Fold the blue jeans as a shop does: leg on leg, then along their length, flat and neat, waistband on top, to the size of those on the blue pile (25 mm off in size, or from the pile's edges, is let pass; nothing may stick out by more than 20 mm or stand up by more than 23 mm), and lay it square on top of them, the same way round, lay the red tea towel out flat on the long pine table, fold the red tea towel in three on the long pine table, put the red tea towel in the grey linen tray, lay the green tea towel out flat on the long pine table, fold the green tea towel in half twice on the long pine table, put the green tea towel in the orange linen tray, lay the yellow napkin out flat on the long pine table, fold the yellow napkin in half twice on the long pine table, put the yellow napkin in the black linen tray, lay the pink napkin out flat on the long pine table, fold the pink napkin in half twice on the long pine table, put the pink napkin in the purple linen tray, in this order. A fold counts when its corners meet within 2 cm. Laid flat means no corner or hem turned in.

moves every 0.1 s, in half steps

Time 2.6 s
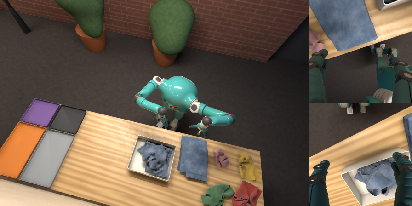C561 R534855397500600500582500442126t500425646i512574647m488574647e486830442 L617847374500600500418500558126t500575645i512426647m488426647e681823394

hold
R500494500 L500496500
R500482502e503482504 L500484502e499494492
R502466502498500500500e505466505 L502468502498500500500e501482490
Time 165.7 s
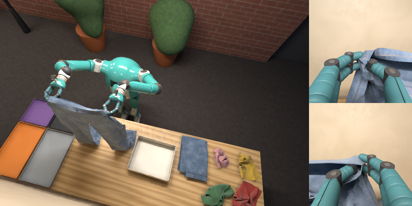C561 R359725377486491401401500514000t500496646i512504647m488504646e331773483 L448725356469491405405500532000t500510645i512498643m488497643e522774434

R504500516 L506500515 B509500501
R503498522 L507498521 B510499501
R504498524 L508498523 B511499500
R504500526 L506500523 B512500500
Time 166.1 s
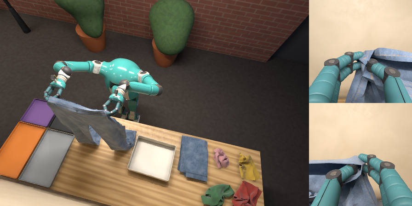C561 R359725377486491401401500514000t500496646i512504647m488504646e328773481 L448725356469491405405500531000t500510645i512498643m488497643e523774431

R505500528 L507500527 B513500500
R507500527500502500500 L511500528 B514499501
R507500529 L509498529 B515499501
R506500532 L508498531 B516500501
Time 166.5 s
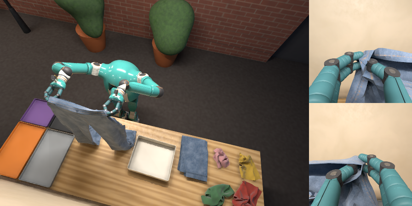C561 R359725376486491401401500514000t500496646i512504647m488504646e325773478 L448725356469491405405500531000t500510645i512498643m488497643e524774427

R506500534 L508500531 B516500500
R508500533 L511500530 B516499500
R508500533 L510500533 B517499500
R505498536 L509498535 B517500501
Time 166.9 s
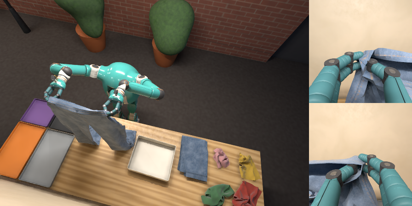C561 R359725376486491401401500514000t500496646i512504647m488504646e321773474 L448725356469491405405500531000t500510645i512498643m488497643e526774422

R506498534m500480489 L508500531 B516500501
R510500533 L511500530 B516499501
R508500535 L512498534 B516499500
R504500532 L508498533 B516500500
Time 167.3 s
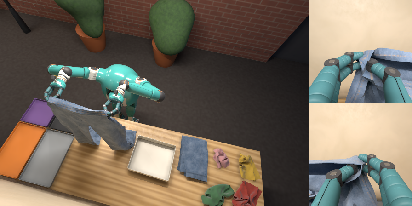C561 R359725376486491401401500514000t500496646i512504647m488504646e318772470 L448725356469491405405500531000t500510645i512498643m488497643e527773417

R505500528 L507500529 B515500501
R507500527 L510500526 B514500501
R507498529 L508500525 B513499500
R505498528e498492517 L506500525 B512499500
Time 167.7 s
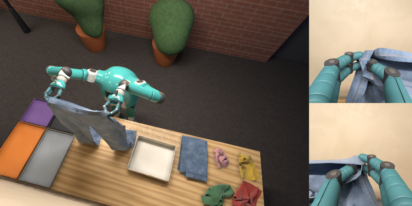C561 R359725376486491401401500514000t500496646i512504647m488504646e315772467 L448725355469491405405500531000t500510645i512498643m488497643e527772413

R502500524 L506500523 B510500501
R503500520 L507498519 B509500501
R506498517 L508498517 B508500500
R504498516 L506498515e511496510 B507500500
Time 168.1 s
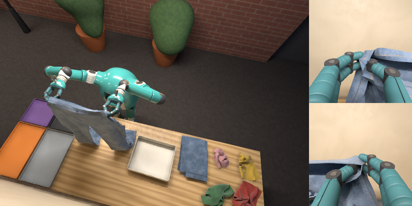C561 R360725376486491401401500514000t500496646i512504647m488504646e313771465 L448725355469491405405500531000t500510645i512498643m488497643e527772410

R501500512 L503500512 B505500500
R500500510 L504500507 B504500500
L504498507
hold
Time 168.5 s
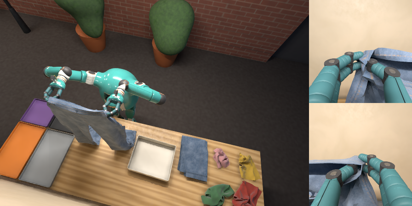C561 R359725376486491401401500514000t500496646i512504647m488504646e313771464 L448725355469491405405500531000t500510645i512498643m488497643e528771410

hold
hold
hold
hold
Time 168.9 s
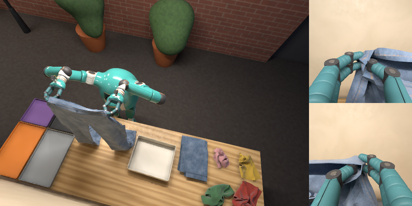C561 R359725376486491401401500514000t500496646i512504647m488504646e313771464 L448725355469491405405500531000t500510645i512498643m488497643e528771410

R500500500 L500498500
hold
hold
hold
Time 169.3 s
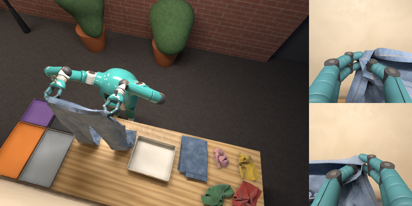C561 R359725376486491401401500514000t500496646i512504647m488504646e313771464 L448724355470491405405500531000t500510645i512498643m488497643e528771410

hold
hold
hold
hold
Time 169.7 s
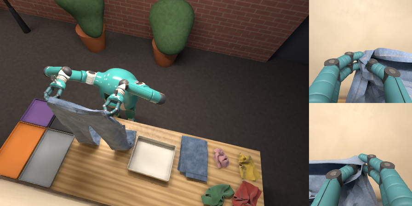C561 R359725376486491401401500514000t500496646i512504647m488504646e313771464 L448724355470491405405500531000t500510645i512498643m488497643e528771410

hold
hold
hold
hold
hold
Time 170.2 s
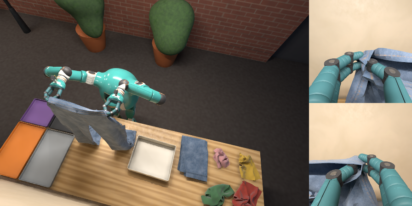C561 R359725376486491401401500514000t500496646i512504647m488504646e313771464 L448724355470491405405500531000t500510645i512498643m488497643e528771410

hold
hold
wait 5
R496506493 L501506494
R494514483502500500500 L498512484502500500500
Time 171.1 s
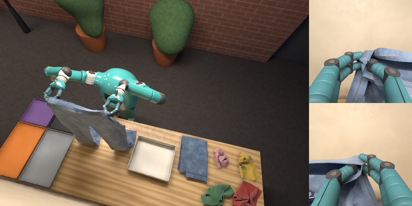C561 R359725375486491401401500514000t500496646i512504647m488504646e313771464 L448725354469491405405500531000t500510645i512498643m488497643e528771410

R491522469 L497522470
R488530460504500499500 L493528463504500499500
R486538450504500499500 L491538453504500499500
R485544444504500499500 L487542446504500499500
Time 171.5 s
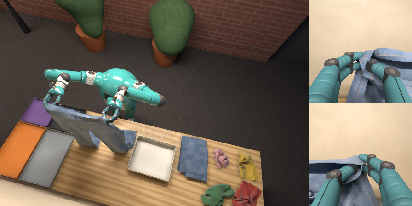C561 R357732366486494401401500514000t500496646i512504647m488504646e312774461 L446732346469494405405500531000t500510645i512498643m488497643e527774407

R484548442506500499500 L487546437506500499500
R485550444506500499500 L487546435506500499500
R487550444506500499500 L488548439504500499500
R488550443 L488548443504500499500
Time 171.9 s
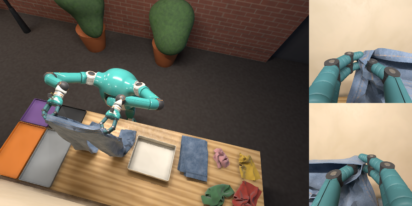C561 R354743353486498401401500514000t500496646i512504647m488504646e312778455 L443742333469498405405500531000t500510645i512498643m488497643e525779402

R488550441504500499500e503516477 L488550443506498499500
R488552439506500501500e505514476 L488552441506498499500e490518482
R486552442506500499500 L488552441504500499500e490518484
R487552446506500499500 L490552443506500499500
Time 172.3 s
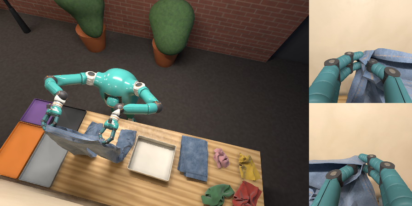C561 R352754340486502401401500514000t500496646i512504647m488504646e313781450 L440753320469502405405500531000t500510645i512498643m488497643e522783398

R487550446506500499500 L489550445506500499500
R486556442506500499500 L487556444505500497500
R486556442506500501500 L485556444505500497500
R487556446506500501500 L485556446506500499500
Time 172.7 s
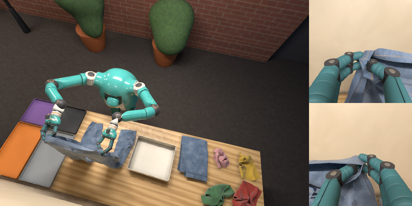C561 R349765328486506401401500514000t500496646i512504647m488504646e315786444 L437764308470507405405500531000t500510645i512498643m488497643e518787394

R488554449508500498500 L488558449508500498500
R488556451508500498500 L489560453508500498500
R489556453506500499500 L491558453506500499500
R487558454506500499500 L493556452506500499500
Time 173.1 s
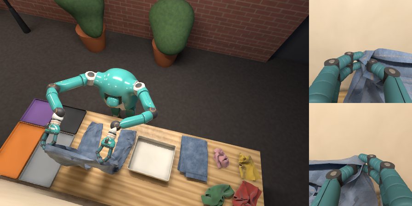C561 R347777318486512402401500514000t500496646i512504647m488504646e317791437 L435777297470512406405500531000t500510645i512498643m488497644e514793390

R485558456506500499500 L492554450506500499500
R486558458506500499500 L490556451506500499500
R485562456508500498500 L489558453506500499500
R487560456506500499500 L489558455506500499500
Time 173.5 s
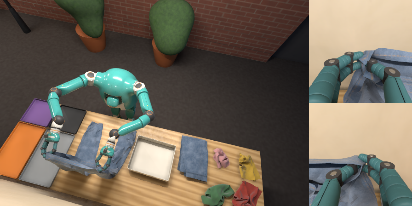C561 R344790308487517402401500514000t500496646i512504647m488504646e320796432 L432789287469517406405500531000t500510645i512498643m488497644e508798386

R489552462506500499500e517516477 L493554461505500497500
R491542469e516510482 L496546466505500497500e478512493
R495528479502500500500 L498532476e483508496
R495520487502502500500 L499518486e487506497
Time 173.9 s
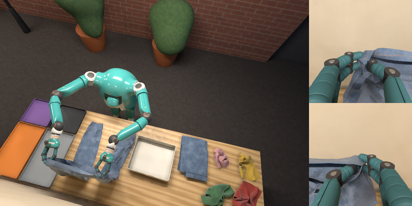C561 R342799301487520403401500513000t500496646i512504647m488504646e324799428 L431798280470520407405500531000t500510645i512498643m488497644e503801384

R497512495 L500512492
R498504499502500500500
hold
hold
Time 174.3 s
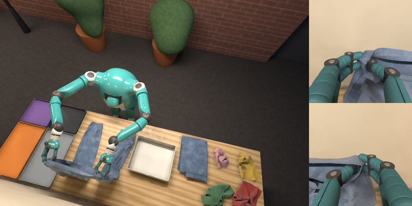C561 R342800300487521403401500514000t500496646i512504647m488504646e325800427 L431799279470520407405500531000t500510645i512498643m488497644e502802384

hold
hold
hold
hold
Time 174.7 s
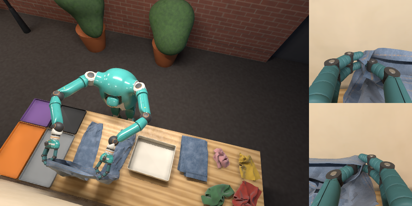C561 R342800300487521403401500514000t500496646i512504647m488504646e325800427 L431799279470520407405500531000t500510645i512498643m488497644e502802384

hold
hold
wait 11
R499498502 L502498501
R499506502 L501506504502500500500
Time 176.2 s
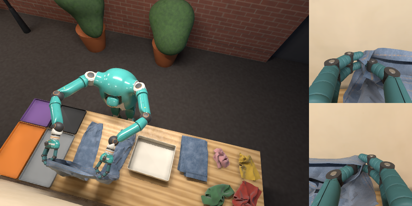C561 R342800300487521403401500514000t500496646i512504647m488504646e325800427 L431799279470520407405500531000t500510645i512498643m488497644e502802384

R499518502502500500500 L501518506504500499500
R499534506506498499500 L504534507506500499500
R502546510508498500500 L507550511508500498500
R506558515510498500500 L508562517510502498500
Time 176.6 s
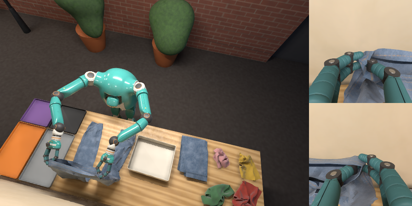C561 R343807301488524404401500513000t500496646i512504647m488504646e323802427 L431807281469525408405500532000t500510645i512498643m488497644e504805384

R507564521510498498500 L509568520512504497500
R505568521512498497500 L508570525511504495500
R505568519512498499500 L505570528511502495500
R503568522512498499500 L505568530512502497500
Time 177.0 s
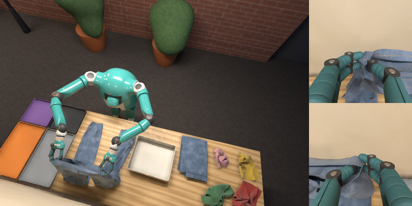C561 R344822306489532406401500511000t500496646i512504647m488504646e320807429 L433822286468533411406500534000t500510645i512498643m488497644e510810384

R502568524512496499500 L505568530512502497500
R502566526512496497500 L507566529511502495500
R505566530512498497500 L507562529511504495500e519510504
R507562531512498499500 L505560532511504495500e517510504
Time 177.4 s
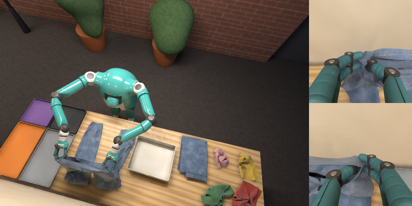C561 R345837311492540409400500509000t500496646i512504647m488504646e316812432 L434837292467541415407500536000t500510645i512498643m488497644e514814385

R508562533512498499500 L506560534512502497500e517514504
R507556537510498500500 L507558537510500498500e518516506
R506560542510498500500 L508562541509502496500e518518506
R509554545510498498500 L509556545509502496500e522514507
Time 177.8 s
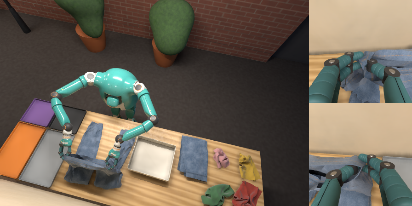C561 R346850319493547412400499508000t500496646i512504647m488504646e313815435 L435850300467548418407500537000t500510645i512498643m488497644e518817386

R514558548510500498500e483508516 L512552549509502496500
R514558550510500500500e485510516 L513552553509500496500
R514554548510498500500 L513550553510500498500
R508556552510498500500 L514552552509502496500
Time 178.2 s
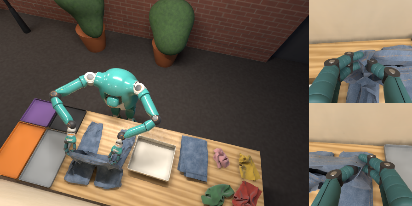C561 R349863330494553416400500507000t500497646i512504647m488504646e309818439 L438862312468554422407500537000t500510645i512498643m488497644e523820388

R509554553510498500500 L513552554509502496500
R512548557510498500500 L514550558509502496500
R512548557510498500500 L514552558509502496500
R512550557512500499500 L516552558509500496500
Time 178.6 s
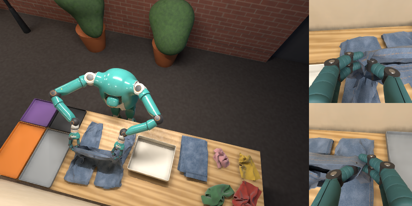C561 R351874342495559420400500505000t500497646i512504647m488504646e306821443 L441873324469560426408500539000t500510645i512498643m488497644e528824391

R512548557512500497500e490508517 L516552558509500496500
R513546556510498498500e491506514 L513550556512500497500
R513548556510498500500 L510546557511502495500
R513548556512500499500 L510544559511500495500e507510504
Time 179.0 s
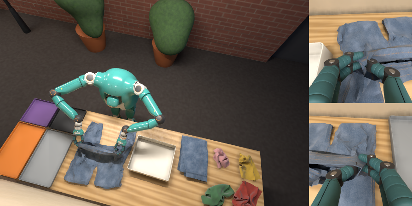C561 R354885355496566425400500505000t500497646i512504647m488504646e304824447 L443885337470567431408500539000t500510645i512498643m488497644e531828393

R513540556512500499500 L512540557511500495500e505508505
R516542560512500499500 L513544556511500495500e508512506
R516542560512500499500 L516546558511500495500e508516508
R517540562512500499500 L518546559511500495500e508518508
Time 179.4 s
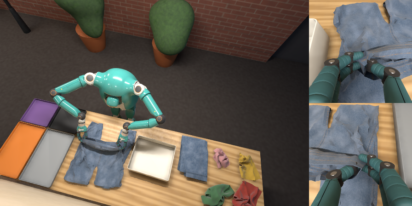C561 R357895368497572431400500505000t500497646i512504647m488504646e302827449 L446894350473573437408500539000t500510645i512498643m488497644e533830394

R517534564512500499500 L518542559511500495500e511518510
R516534560512500499500 L515536554509500496500e506516507
R514528548510500500500 L511526545507500496500e503512505
R508524535508500500500 L506520535508500498500e501510504
